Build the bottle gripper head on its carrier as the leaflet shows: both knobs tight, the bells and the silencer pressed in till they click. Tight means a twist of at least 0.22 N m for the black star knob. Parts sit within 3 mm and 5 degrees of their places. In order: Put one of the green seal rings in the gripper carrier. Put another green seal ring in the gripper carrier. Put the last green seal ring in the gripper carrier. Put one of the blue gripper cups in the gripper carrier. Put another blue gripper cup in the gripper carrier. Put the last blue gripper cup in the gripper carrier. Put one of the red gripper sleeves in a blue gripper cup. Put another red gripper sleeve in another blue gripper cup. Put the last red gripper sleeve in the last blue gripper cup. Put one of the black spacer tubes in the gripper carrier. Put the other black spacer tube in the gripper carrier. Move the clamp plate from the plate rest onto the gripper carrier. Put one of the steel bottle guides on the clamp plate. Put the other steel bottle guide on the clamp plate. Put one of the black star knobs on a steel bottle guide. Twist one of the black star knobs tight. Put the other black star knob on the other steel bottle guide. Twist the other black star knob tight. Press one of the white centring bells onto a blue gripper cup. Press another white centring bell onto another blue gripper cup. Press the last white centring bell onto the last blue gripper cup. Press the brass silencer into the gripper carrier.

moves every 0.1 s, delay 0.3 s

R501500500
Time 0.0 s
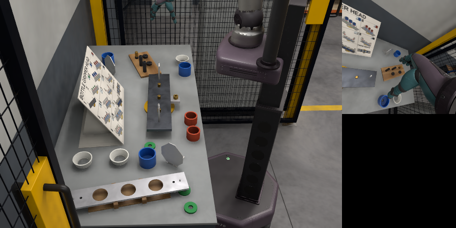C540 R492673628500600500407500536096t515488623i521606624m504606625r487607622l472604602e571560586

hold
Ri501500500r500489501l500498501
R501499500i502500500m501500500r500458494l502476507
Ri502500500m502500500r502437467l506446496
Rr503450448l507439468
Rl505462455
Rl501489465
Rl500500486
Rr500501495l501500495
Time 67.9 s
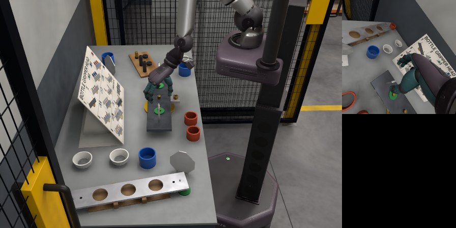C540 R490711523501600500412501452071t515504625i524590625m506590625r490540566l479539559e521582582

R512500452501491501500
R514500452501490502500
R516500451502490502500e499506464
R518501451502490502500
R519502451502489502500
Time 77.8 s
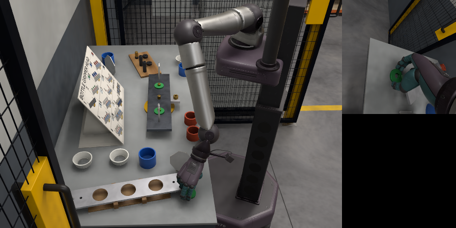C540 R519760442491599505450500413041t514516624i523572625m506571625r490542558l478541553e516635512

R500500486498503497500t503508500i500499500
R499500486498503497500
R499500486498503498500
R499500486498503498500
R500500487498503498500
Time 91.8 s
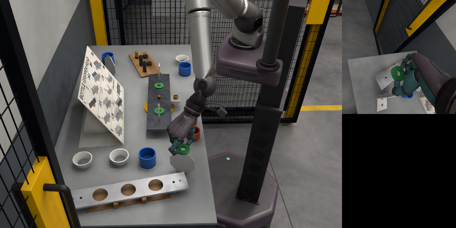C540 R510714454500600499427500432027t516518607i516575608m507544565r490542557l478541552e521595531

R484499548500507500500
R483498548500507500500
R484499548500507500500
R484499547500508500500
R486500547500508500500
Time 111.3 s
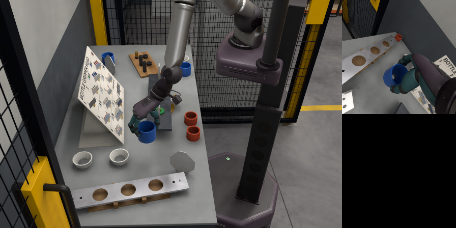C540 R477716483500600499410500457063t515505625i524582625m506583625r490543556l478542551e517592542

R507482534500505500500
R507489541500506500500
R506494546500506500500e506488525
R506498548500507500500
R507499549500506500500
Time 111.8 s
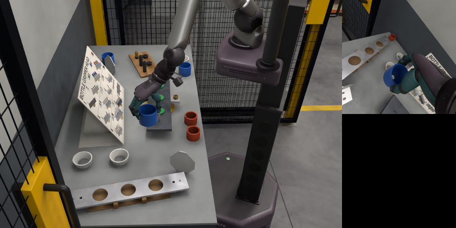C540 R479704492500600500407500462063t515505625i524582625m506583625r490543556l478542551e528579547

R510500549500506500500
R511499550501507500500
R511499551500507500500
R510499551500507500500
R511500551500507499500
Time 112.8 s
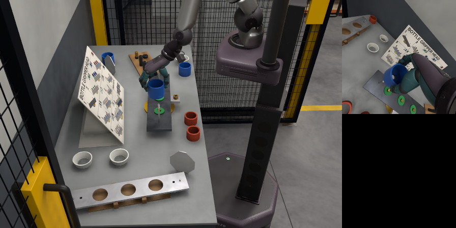C540 R485703533501600499402501481063t515505625i524582625m506583625r490543556l478542551e534571570

R504526522500505500500
R503536511500505500500
R503543504500504500500
R503546501500504500500
R503543500
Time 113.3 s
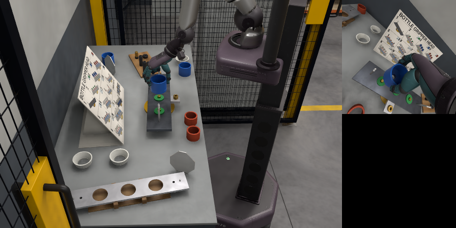C540 R487710548501600500401500489063t515505625i524582625m506583625r490543556l478542551e531574581

R503539500
R502531500
R502523501
R502513501
R501506501
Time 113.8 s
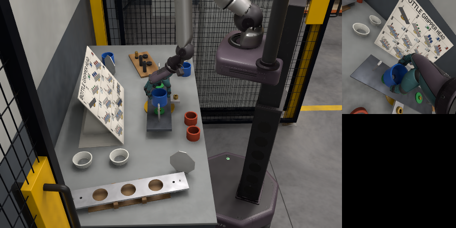C540 R488728548501600500400501494063t515505625i524582625m506583625r490543556l478542551e512592584

hold
hold
hold
hold
R500500500
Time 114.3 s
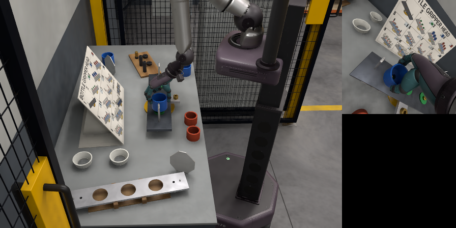C540 R488733549501600500400501494063t515505625i524582625m506583625r490543556l478542551e506600584

R498502500
R497503500
R498503500
R500503501
R502503501
R502503502
R502503502
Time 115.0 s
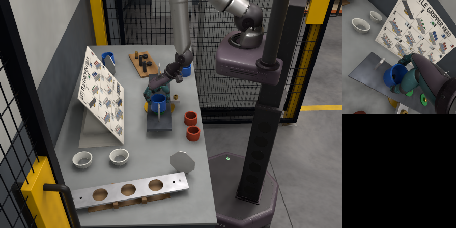C540 R486734548501600500400501494063t515505625i524582625m506583625r490543556l478542551e506601584

R501503502
R501503501
R501503501
R501503501
R501504501t499518499i500491499
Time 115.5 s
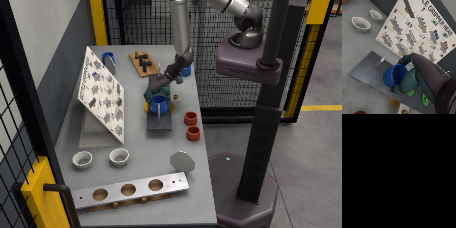C540 R487736549501600500400501494063t515505625i524582625m506583625r490543556l478542551e505602585

R500504501
R500505501
R501505501
R501499501
R501498502
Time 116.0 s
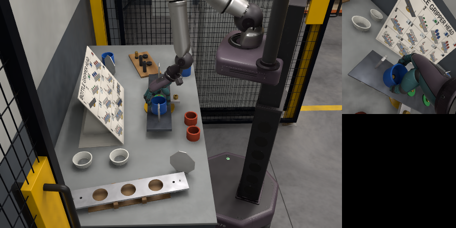C540 R487738548501600499400501493063t515504624i525581625m506582625r490543556l478542551e504604585

hold
hold
hold
hold
hold
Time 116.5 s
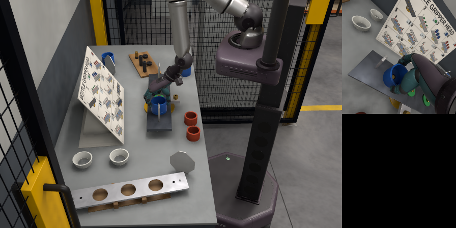C540 R487738548501600500400501494063t515504624i525581625m506582625r490543556l478542551e504604584

R500501501
hold
R501502501
hold
R501502502
hold
R501502502
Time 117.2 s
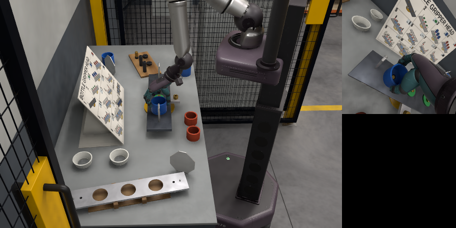C540 R487738548501600500400501494063t515504624i525581625m506582625r490543556l478542551e504605584

hold
R501503502t501519500
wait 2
R501501501t500515500i499494500m500495500
R500499501t500505500i500498500m500498500
Rt500499500i500501500m500501500
Rt500497500i500503500m500503500
Rt500496500i500505500m500505500
Rt500489500i499516500m500515500r500498504l500498504
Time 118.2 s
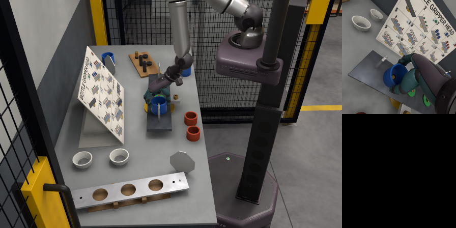C540 R486738548501600500400501494064t515503624i525581625m506582625r490543556l478542551e504605584

Ri499514500r500499504l500499503
Rt500498500r500498507l501498506
Rt500504500l501500503
Rr500500504l500500503
Rr500500502l500500502
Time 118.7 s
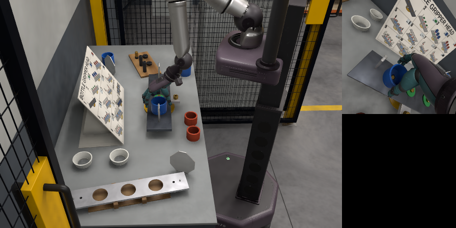C540 R486738549501600500400501494091t515491624i524597625m506597625r490541559l478541554e504605584

Rr500500502
R502499500l501499502
Rr500500501
Rr500500501
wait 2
R501494501
R501487500
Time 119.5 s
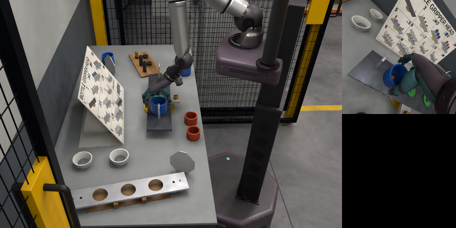C540 R486738548501600500400501494088t515495624i524598625m506598625r490540566l479539559e504604584

R501477500500501500500
R502469499500502500500
R501461500500503500500
R501456501500503500500
R502456506500503500500
R503460512500504500500
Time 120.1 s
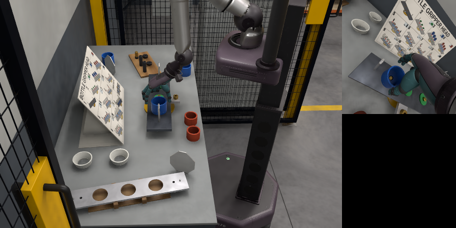C540 R486732548501600500400501495088t515495624i524598625m506598625r490540566l479539559e508598583

R503468519500505500500
R503475526500506500500
R502483535500507500500
R502489542500509500500
R503495547500509500500e515495524
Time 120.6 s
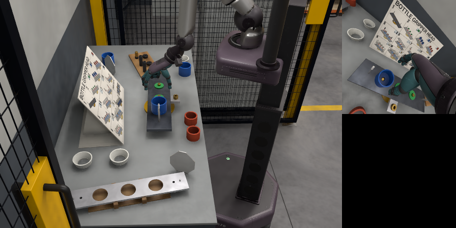C540 R487715551501600500400501500088t515495624i524598625m506598625r490540566l479539559e524580581

R504498549500510500500
R505501551500509500500
R505501552500510500500
R504501551500510500500
R504500550500510500500
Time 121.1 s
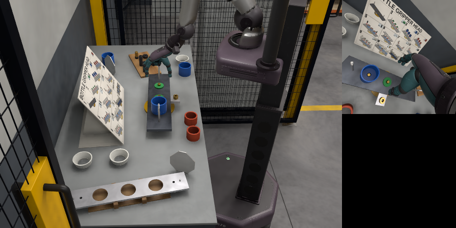C540 R487710568501600499401501512088t515495624i524598625m506598625r490540566l479539559e532575589

R505500549501509500500
R507500549501509500500
R509500549501509500500
R512501548500509500500
R515502547500508501500
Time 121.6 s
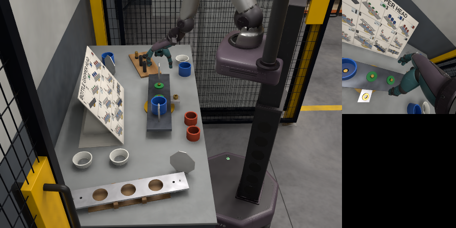C540 R488711590501600499403501526088t515495624i524598625m506598625r490540566l479539559e537575599

R518502546500507501500e522504528
R523502544500506500500
R526502542500506500500
R528503540500506500500
R528503540500506500500
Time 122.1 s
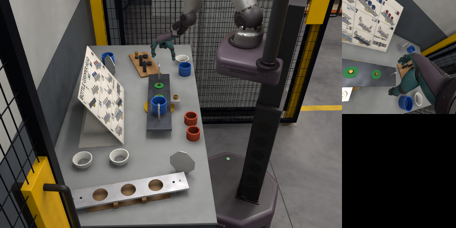C540 R493711610500600500407500538088t515495624i524598625m506598625r490540566l479539559e545576609

R529503541500505500500
R530502542500505500500
R531502542501505500500
R530502541501506500500
R528504538500505500500
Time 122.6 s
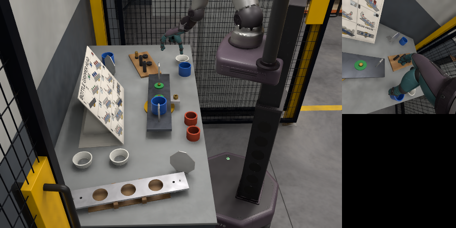C540 R504713628500600499411501545088t515495624i524598625m506598625r490540566l479539559e556577619

R525507534500505500500
R521513529500504500500
R516520524500503500500e514520524
R511529517500502500500
R508536511
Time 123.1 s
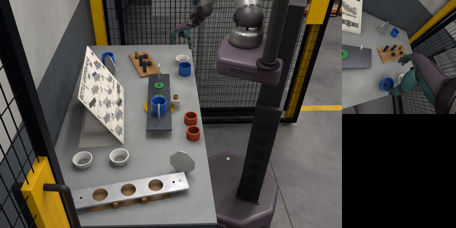C540 R516714645500600499415501552088t515495624i524598625m506598625r490540566l479539559e570580627

R505542503501501500500
R503544499
R503542497
R502537498
R501528499
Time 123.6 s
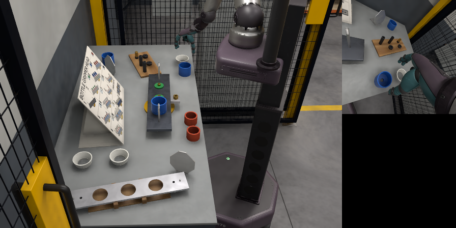C540 R520727653500600499416501554088t515495624i524598625m506598625r490540566l479539559e572591639

R500521499
R500512498500500500500
Re501507504
hold
hold
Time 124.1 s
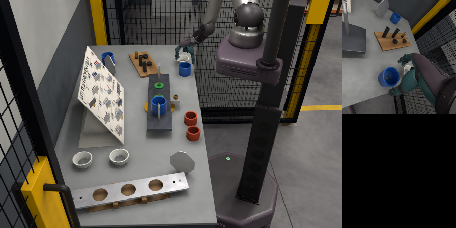C540 R521742652500600500416500555088t515495624i524598625m506598625r490540566l479539559e567605647

hold
hold
hold
R500499499
R499499499
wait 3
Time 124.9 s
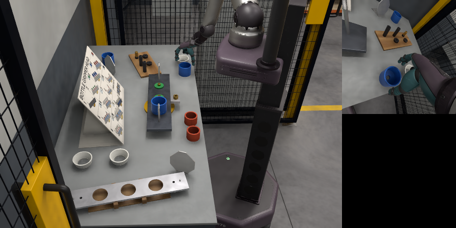C540 R521743652500600500416501555088t515495624i524598625m506598625r490540566l479539559e567607648

R501499499
hold
R501500498
R501503498
R501507498
R501512499
R501516499
R501518499
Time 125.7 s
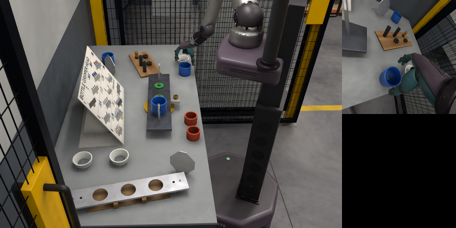C540 R520743651500600500416501555088t515495624i524598625m506598625r490540566l479539559e567607648

R501518499
R501516500
R500512500
R500507500
hold
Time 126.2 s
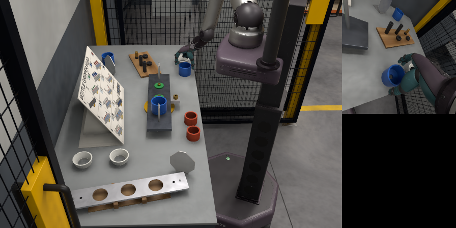C540 R520750651500600500416501555088t515495624i524598625m506598625r490540566l479539559e565614651

hold
hold
Rt500506500i500494500m500495500
hold
Rt500506500i500494500m500495500
Rt500506500i500494500m500495500
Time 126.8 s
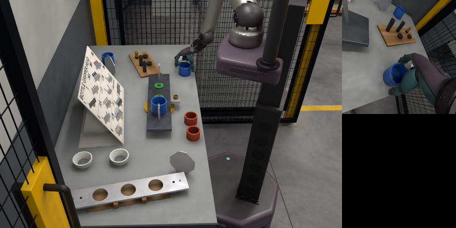C540 R520753652500600500416500555088t515495624i524598625m506598625r490540566l479539559e565617652

Rt500506500i500494500m500495500
Rt500506500i500494500m500495500
Rt500501500i500494500m500495500
Ri500499500m500495500
Rm500495500
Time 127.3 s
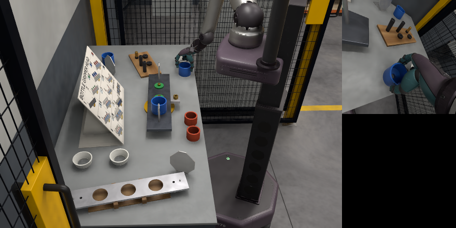C540 R520753652500600500416501555069t515505624i524588625m506590625r490540566l479539559e565617652

Rt500502500i500499500m501500500
Rt500510500i499495500m500498500r500500499l500500499
Rt500517500i499492500m500494499r500500497l500500497
Rt501520499i499490500m499491499
Rr500500497l501500497
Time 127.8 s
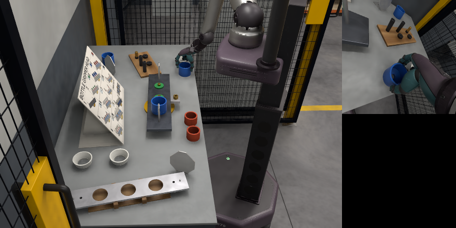C540 R520753652500600500416501555066t515504624i524586625m507586625r490540566l479539559e565617652

Rt501519499i499489500m500490499r500500497l501501498
Rl501501498
Rr500500497l500500498
hold
Rr500500497l500500498
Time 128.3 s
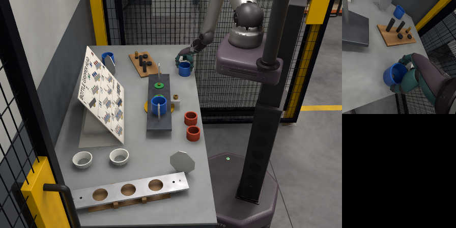C540 R520753652500600500416500555063t515507624i524585626m506585625r490540561l479540555e565617652

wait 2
R501494500m500491498r499501498l500501499
R502487500
R501477500
R500469499r500502499l500501499
R497460497
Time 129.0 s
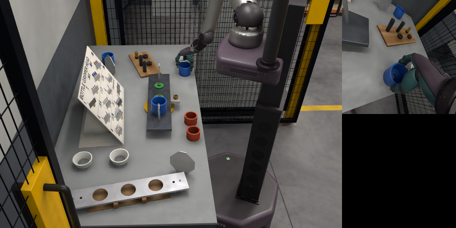C540 R520753652500600500416501555063t515506624i524584626m506585625r490541557l479540552e565617652

R493454494500499500500
R488452494
R482453494500498500500
R478453494500498500500
R475453492500497500500
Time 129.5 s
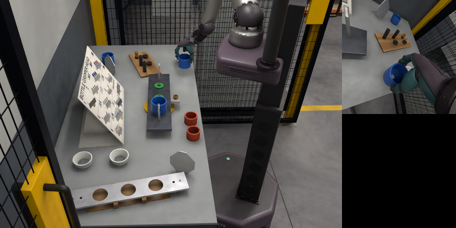C540 R519738651500600500416500555063t515506624i524584626m506584625r490543556l478542551e566603646

R474454491500497500500
R474455490500497500500
R475458488500497500500
R477463485500496500500
R479471479500495500500
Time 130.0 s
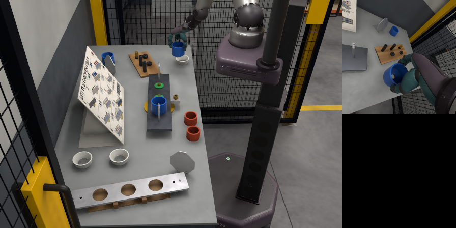C540 R509718648500600500414500552063t515506624i524584626m506584625r490543556l478542551e564586632

R481479472500494500500
R483486464500492500500
R485491458499491500500
R487495454499491501500
R489498453500490501500
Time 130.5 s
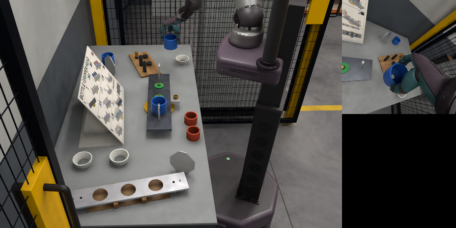C540 R500705640501600500411501546063t515506624i524584626m506584625r490543556l478542551e562575619

R490499451500490500500
R490498451500490500500
R489498449500490500500
R488498449500490500500e484497481
R488498449500490500500
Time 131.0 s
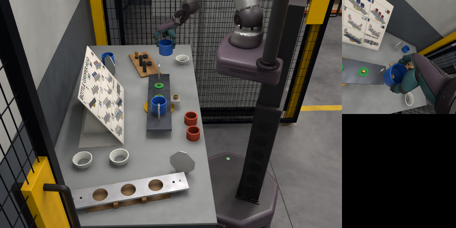C540 R494704620500600500405500533063t515506624i524584626m506584625r490543556l478542551e557572611

R489499450499490500500
R489502452499490500500
R490506454499490501500
R492514456500491501500
R495521458500491500500
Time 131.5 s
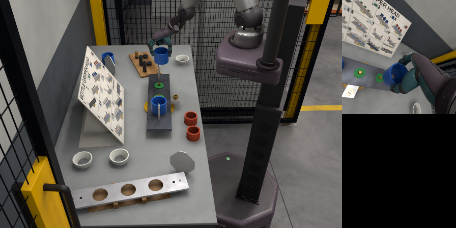C540 R489703599501600500402501518063t515506624i524584626m506584625r490543556l478542551e550570602

R498528461500491500500
R500533465500491500500
R502538472500493500500
R502540480500495500500
R503540488
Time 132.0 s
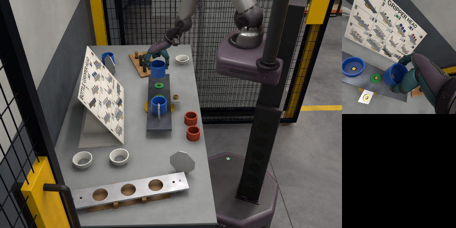C540 R486711581501600500400501505063t515506624i524584626m506584625r490543556l478542551e537575598

R503536494
R503529497
R502522499
R502513500
hold
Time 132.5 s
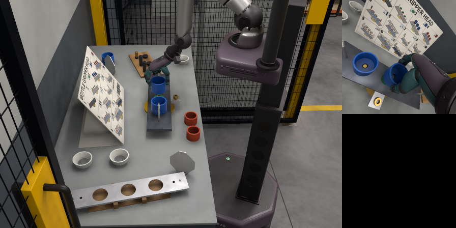C540 R486728574501600500400501499063t515506624i524584626m506584625r490543556l478542551e519590601

R501501500
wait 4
R501499501
hold
hold
R502500502
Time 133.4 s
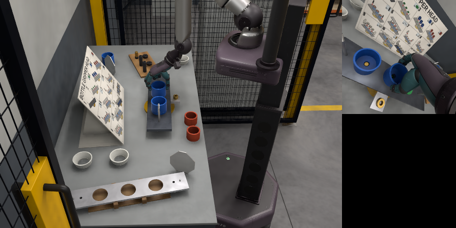C540 R486733573501600500400501499063t515506624i524584626m506584625r490543556l478542551e514597602

R502502502
R502504503
R502505502i500491499m499492499
R502504502
R502504501
R501504500
R501504500e498507506
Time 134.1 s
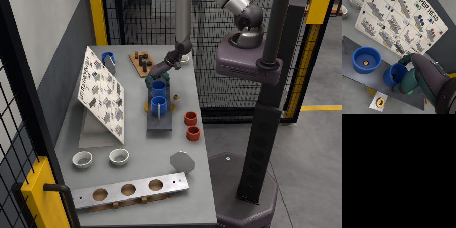C540 R486734574501600500400501499063t515506624i524584626m506584625r490543556l478542551e513598603

R501504501
R501503502
R501503502
R501503501
R501504501
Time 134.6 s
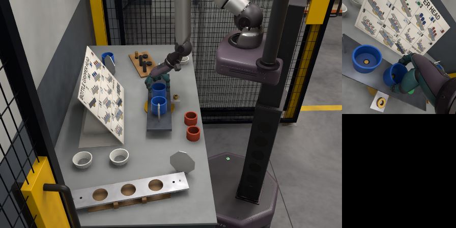C540 R487736574501600500400501499063t515507624i524584625m505584625r490543556l478542551e512601605

R500504500
R500504500
R500505501
R501499501
hold
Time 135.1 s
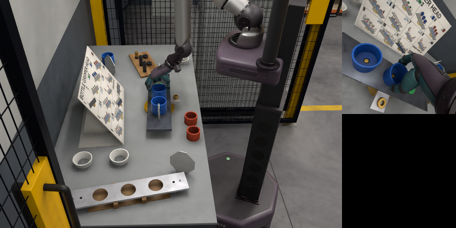C540 R487738574501600500400501499063t516506624i524584625m506584625r490543556l478542551e512603606

hold
hold
hold
hold
Rt500513500i499494500m500495500
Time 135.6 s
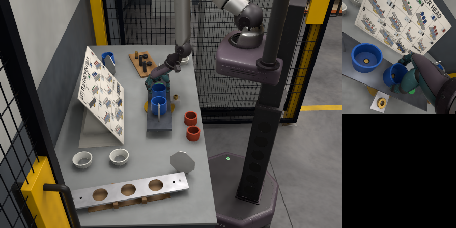C540 R486738574501600500400501499063t516506624i524584625m506584625r490543556l478542551e512603606

R501499501t500503500i500499500m500499500
Rt500498500i500501500m500501500
Rt500497500i500504500m500504500
R501499500t500494500i500508500m500508500r500500501l500500501
Rt499488500i500514500m500513500r500500503l500499504
R501499500t499493500i500510500m500510500r500499503l500499503
R501499500i499505500r500498506l501498505
Rt500502500i499500500r500499504l500499503
Rr500500504l500500503
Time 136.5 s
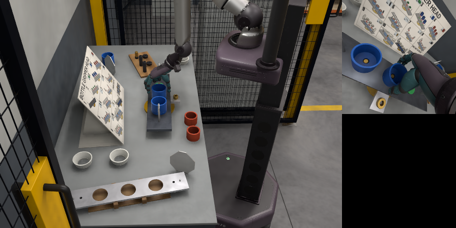C540 R486737575501600500400501499087t515495625i525596626m506595626r490542558l478541553e512602606

Rm501500500r500500502l500500502
Rr500500502
Rr500500502
Rr500500502l500500501
Rr500499501
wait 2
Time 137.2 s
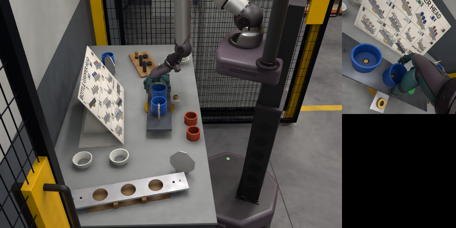C540 R486737575501600500400501499088t515496625i524598626m507598625r490541565l478540558e512602606

R501496500
R501491500
R502482500l501499501
R502475500500501501500
R502466500
R502459499500502500500
R500457502500502500500
R498460507500503500500
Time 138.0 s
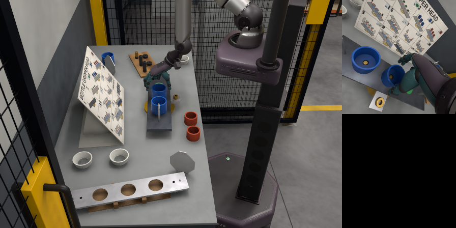C540 R486733574501600500400501499088t515496625i524598626m507598625r490540566l479539560e515597604

R495467516500504500500
R493473524500505500500
R492481532500506500500
R491489537500507500500
R490494542500508500500
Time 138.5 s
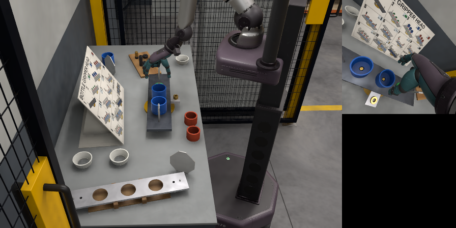C540 R486716576500600500400500503088t515496625i524598626m507598625r490540566l479539560e528580598

R489496545500508500500
R488497547500508500500
R488498547500508500500
R488499546500508500500
R488499545500508500500
